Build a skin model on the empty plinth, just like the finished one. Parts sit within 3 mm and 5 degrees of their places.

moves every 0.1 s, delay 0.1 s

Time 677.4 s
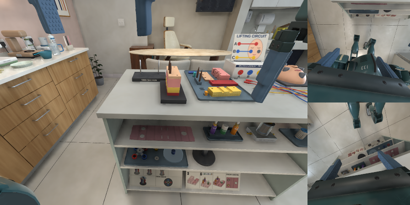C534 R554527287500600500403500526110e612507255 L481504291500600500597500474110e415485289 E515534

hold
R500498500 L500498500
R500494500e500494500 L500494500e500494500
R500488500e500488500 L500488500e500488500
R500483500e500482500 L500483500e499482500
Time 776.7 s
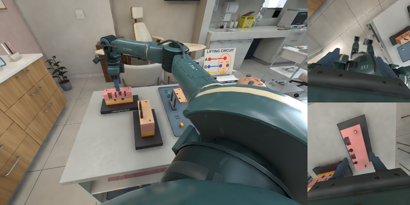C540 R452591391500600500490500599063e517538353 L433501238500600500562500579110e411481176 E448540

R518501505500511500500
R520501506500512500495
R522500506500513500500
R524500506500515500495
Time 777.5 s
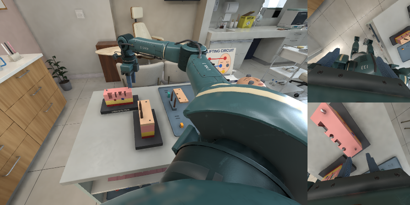C540 R471591397500600499531501595043e533539354 L433501238500600500562500579110e411481176 E448540

R531500509500518500500
R531501509500518500495
R531501509500519500500
R532500509500519500495
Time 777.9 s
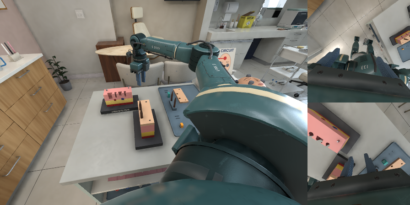C540 R484591400500600500555501584033e543539353 L433501238500600500562500579110e411481176 E448540

R531500508500519500500
R530500508500519499500
R529500508500519499500
R529500509500518500500
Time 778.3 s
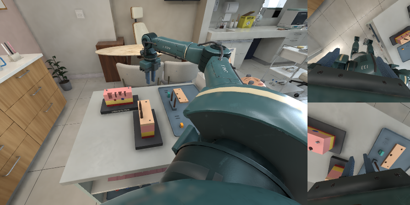C540 R497591404500600500576500565028e551540351 L433501238500600500562500579110e411481176 E448540

R528502508500517500500
R528504508500517500500
R526506507500516500500
R525508507500515500500
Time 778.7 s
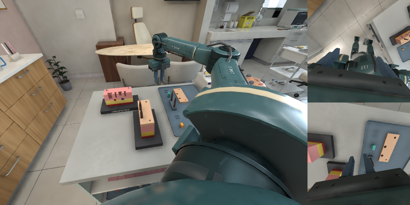C540 R509593407500600500590500544028e557540349 L433501238500600500562500579110e411481176 E448540

R523510507500514500500
R522512507500513500500
R519514506500511500500
R517515505500510500500
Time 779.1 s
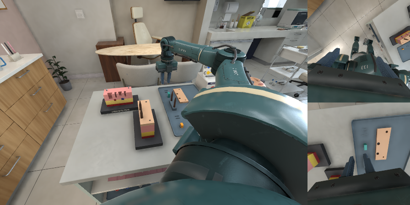C540 R518598410499600499596501527028e560542348 L433501238500600500562500579110e411481176 E448540

R513515504500508500500
R510515503500506500500
R507515502500504500500
R505515500500503499500
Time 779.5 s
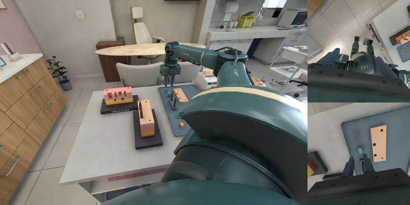C540 R522604411499600499598501517028e561543347 L433501238500600500562500579110e411481176 E448540

R503514500
R501513500
R500511500
R500509499
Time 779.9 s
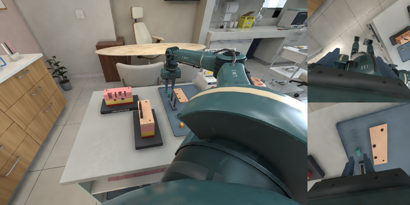C540 R523609411500600499599500516028e561544347 L433501238500600500562500579110e411481176 E448540

R500506500
R500504500
hold
R500501500
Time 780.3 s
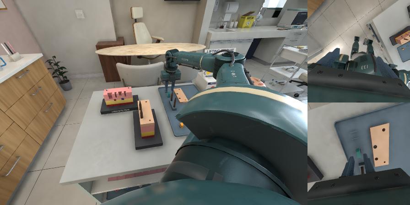C540 R523611411500600499599500516028e561544348 L433501238500600500562500579110e411481176 E448540

hold
hold
R499501500500500500503
R499503500500500500496
R499505500
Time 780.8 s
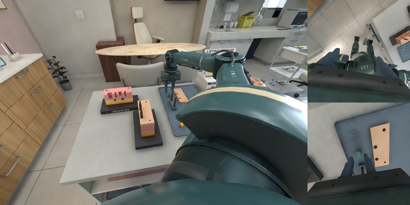C540 R523612411500600499599500516027e561544348 L433501238500600500562500579110e411481176 E448540

R500506500500500500494
R500507500
R500509500
R500509499
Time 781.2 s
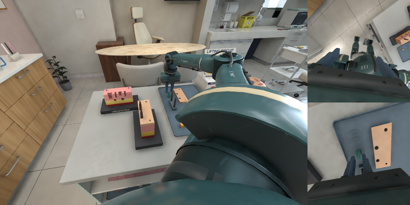C540 R523615411500600499599500516021e560545348 L433501238500600500562500579110e411481176 E448540

R500509500
R500507500
R500506501
R500505500
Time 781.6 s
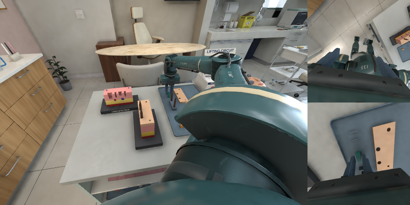C540 R523618411500600499599500516021e559546348 L433501238500600500562500579110e411481176 E448540

R500504500
hold
hold
R500500500500500501479
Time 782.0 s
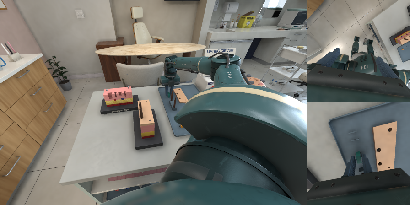C540 R523619411500600499599500516021e559546348 L433501238500600500562500579110e411481176 E448540

hold
R500500500500500500500
hold
hold
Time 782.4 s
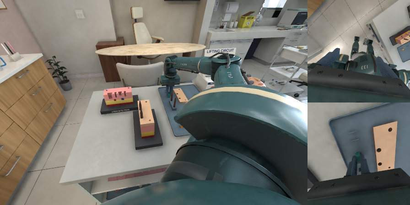C540 R523619411500600499599500516011e559546348 L433501238500600500562500579110e411481176 E448540

hold
R500498500
R500496500
R499493500
R499491500
R500488500
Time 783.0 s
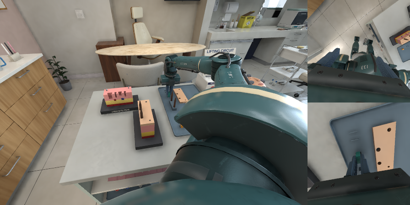C540 R523617411500600500599500516011e560545348 L433501238500600500562500579110e411481176 E448540

R501486500
R501483500
R500482500
R499480500
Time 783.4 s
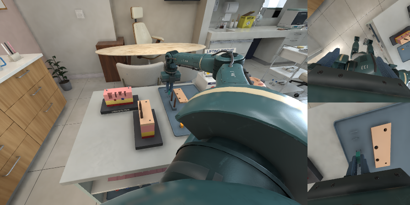C540 R523611411500600500599500516011e561544347 L433501238500600500562500579110e411481176 E448540

R499480499
R498479499500499500500
R497479499500498500500
R494479498500497500500
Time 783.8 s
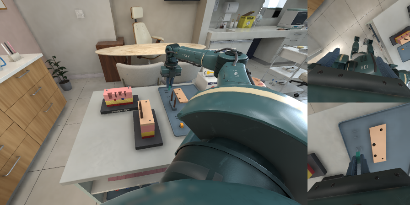C540 R522602411500600500599500517011e562543347 L433501238500600500562500579110e411481176 E448540

R491480498500495500500
R487481496500493500500
R485482495500492500500
R482483494500491500500
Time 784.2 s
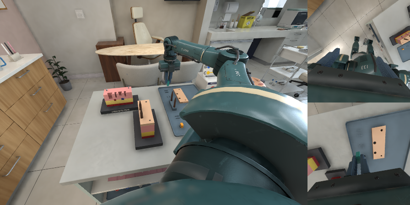C540 R518594410500600500597500525011e561541348 L433501238500600500562500579110e411481176 E448540

R479485494500489500500
R477488493500488500500
R476490492500487500500
R474492491499486500500
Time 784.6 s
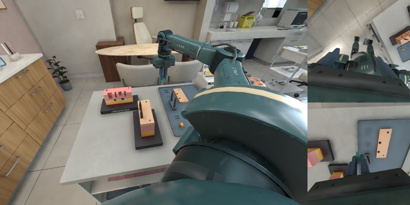C540 R509588407500600500592500540011e557540349 L433501238500600500562500579110e411481176 E448540

R473495490499485500500
R471498490500484500500
R469500490500483500500
R468501490500483500500
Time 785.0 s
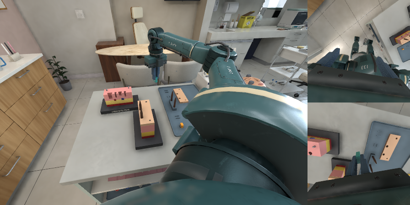C540 R498586403500600500580500560011e550540351 L433501238500600500562500579110e411481176 E448540

R468501490500483500500e481496504
R468500490500482500500
R468499489500482500500
R468500489500482501500
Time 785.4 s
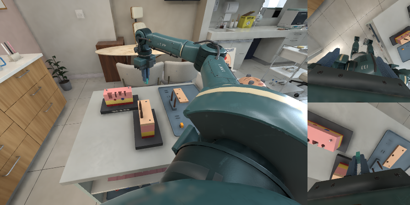C540 R484586399500600499562500578011e542539353 L433501238500600500562500579110e411481176 E448540

R468500489500482501500
R468500489500483500500
R468500490500483500500
R469500490500483500500
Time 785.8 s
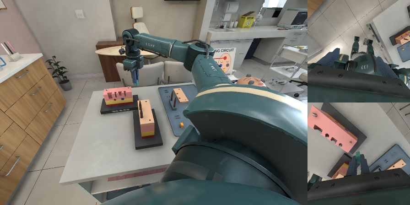C540 R471586394500600499541500591011e532539354 L433501238500600500562500579110e411481176 E448540

R469501490500483500500
R470501490500484500500
R471500491501485501500
R472499491501486501500
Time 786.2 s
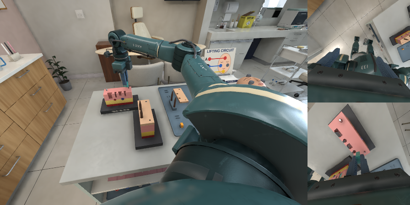C540 R458586390501600499517501598011e522539354 L433501238500600500562500579110e411481176 E448540

R475499492500486500500
R477499492500487500500
R478500492500488500500
R481500493500490500500
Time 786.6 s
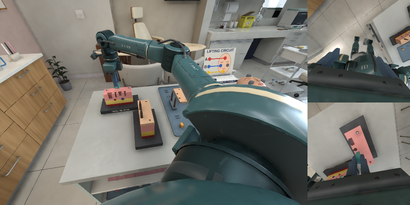C540 R447586387500600500498500600011e513538353 L433501238500600500562500579110e411481176 E448540

R484502495500491500500
R487503496500493500500
R489504497500494500500
R493505498500496500500
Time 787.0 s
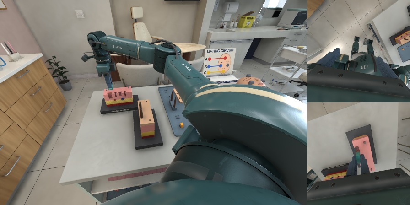C540 R441587384500600500486501599011e507538351 L433501238500600500562500579110e411481176 E448540

R495505499500498500500
R498505500500499500500
R499505500
R500505500
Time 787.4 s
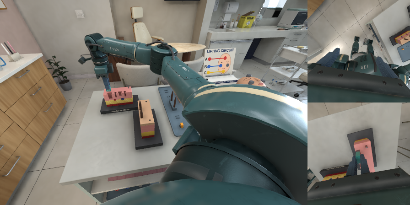C540 R439589384501600500482501598011e506539351 L433501238500600500562500579110e411481176 E448540

R500503500
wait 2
R500500500
R500501500
R500502500
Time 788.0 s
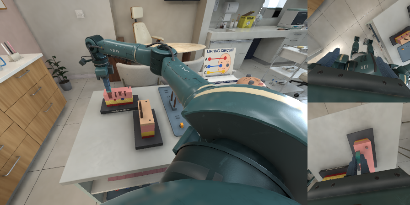C540 R439590384500600500482500598011e506540351 L433501238500600500562500579110e411481176 E448540

R501502500
R500502500
R500502499
R500503499
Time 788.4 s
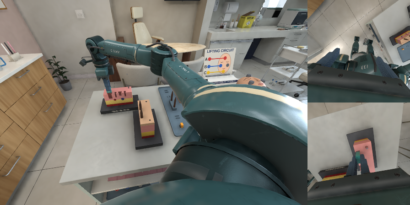C540 R439591384500600500482501598011e506540351 L433501238500600500562500579110e411481176 E448540

R500504500
R500504501
R500504500
R500505500
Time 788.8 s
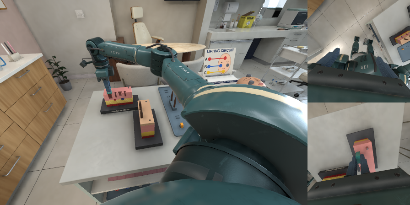C540 R439592384500600500482501598011e506541351 L433501238500600500562500579110e411481176 E448540

R500505500
R500505500
R500504499
R500504500
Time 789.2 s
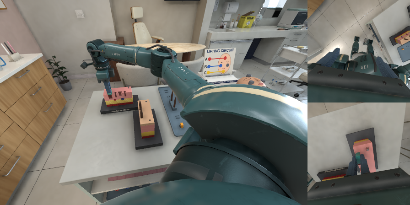C540 R439595384501600500482501598011e506542351 L433501238500600500562500579110e411481176 E448540

R500504500
R500504500
R500503500
R500503500
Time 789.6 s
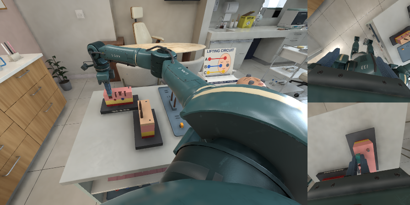C540 R439596384500600500482501598011e506543351 L433501238500600500562500579110e411481176 E448540

hold
R500502500
hold
R500503500
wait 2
R500503500500500500515
R500503500500500500510
hold
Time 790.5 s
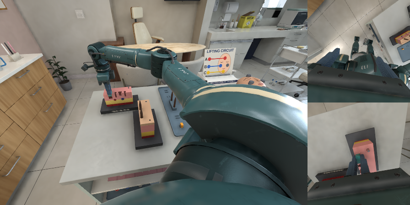C540 R439597384500600500482500598011e506543351 L433501238500600500562500579110e411481176 E448540

hold
hold
hold
hold
hold
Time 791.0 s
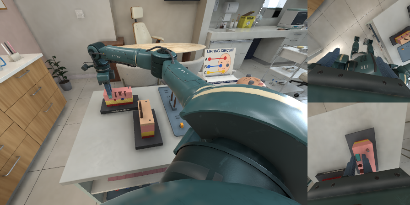C540 R439597384500600500482500598021e506543351 L433501238500600500562500579110e411481176 E448540

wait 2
R500501499
R500499499
R500496499
R500492499
R501489500
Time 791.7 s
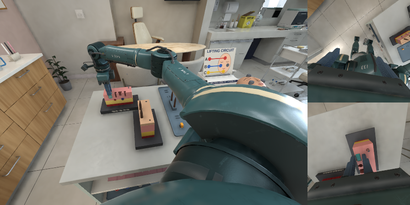C540 R439596384500600500482500598021e507542351 L433501238500600500562500579110e411481176 E448540

R503488501500502500500
R507489502500504500500
R510491502500505500500
R513493502500506500500
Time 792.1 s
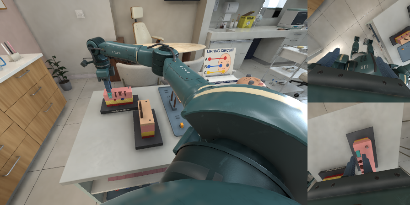C540 R441591384500600500486500599021e509540352 L433501238500600500562500579110e411481176 E448540

R515495503500508500500
R518498503500510500500
R520500504500511500504
R522501504500512500500
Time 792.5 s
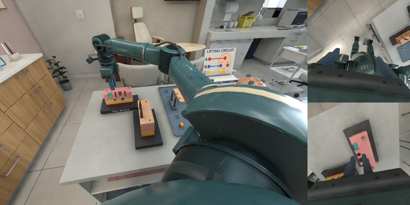C540 R448589385500600500498500600021e517540353 L433501238500600500562500579110e411481176 E448540

R524500505500513500500
R526500506499514500500
R528499506499515500500
R530499505500516500500
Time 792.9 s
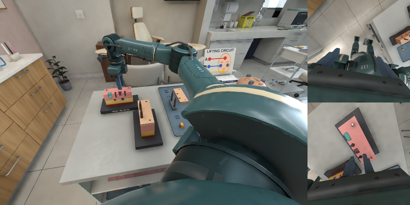C540 R458589387500600500518500598025e527540354 L433501238500600500562500579110e411481176 E448540

R532499504500517500500
R533500502500517499500
R534501499500517499500
R534501495500517500500e534498495
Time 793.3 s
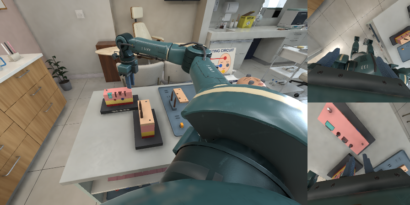C540 R471589389500600500541500591025e539541354 L433501238500600500562500579110e411481176 E448540

R536500492499518500504
R536500490499518500500
R537501489500518500500
R537501488500518500500
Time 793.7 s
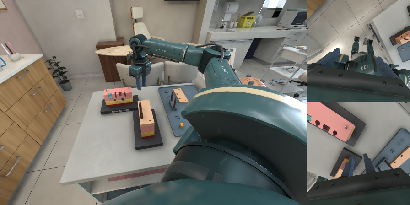C540 R486590385500600500563500578029e555541350 L433501238500600500562500579110e410481176 E448540

R537501486500518500500
R536501485499517500500
R535500485499516500500
R534500483499516499500
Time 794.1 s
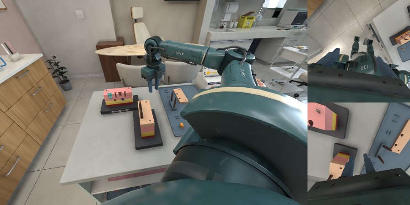C540 R502590379499600500581501559029e570541343 L433501238500600500562500579110e410481176 E448540

R533499482500515499500
R531500481500514500500
R530501480500514500500e527503477
R528501480499513500500
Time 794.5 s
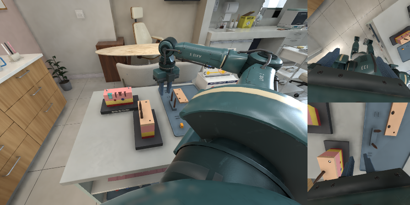C540 R515590371500600500592500540029e582541333 L433501238500600500562500579110e411482176 E448540

R527501480499512500500
R524503480499510500500e521502476
R521507480500509499500 Le499498499
R518509481500507499500e516502479
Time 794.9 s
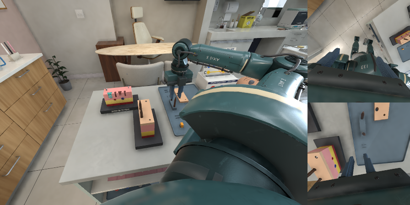C540 R526590363499600500597501524029e591540323 L433499238500600500562500579110e411480176 E448540

R515510481500506500500 Le499497499
R511513482e512505482
R508514483499502500500
R506516485
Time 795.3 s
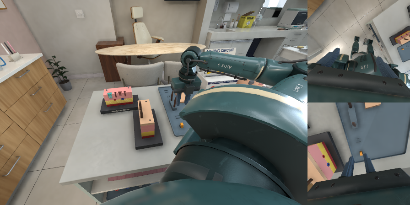C540 R532595355500600500599500517029e596541316 L433500238500600500562500579110e411481176 E448540

R504515487500501500500
R503516488
R502516490
R501516494
